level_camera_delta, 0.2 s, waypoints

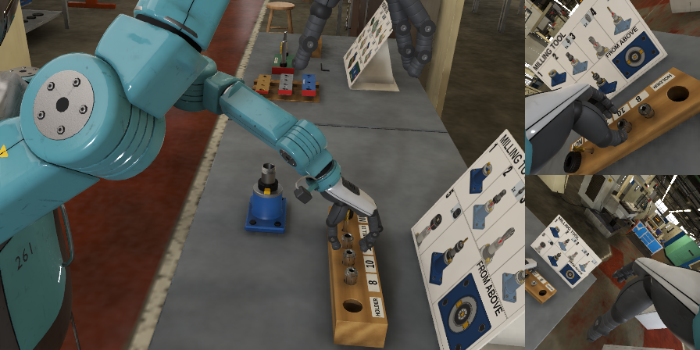R 104 161 559, 0 100 0, 100 0 2, 96, tips 15 -12 123, 21 106 124, 4 106 125. L 183 591 833, 0 100 0, -100 0 -2, 36, tips 16 -22 124, 21 -72 125, 4 -73 125. Base. Camera 691, 1 48 88, 100 -3 0

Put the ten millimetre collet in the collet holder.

R500500500 L499512499500500500497t500498500i500501500m500500500
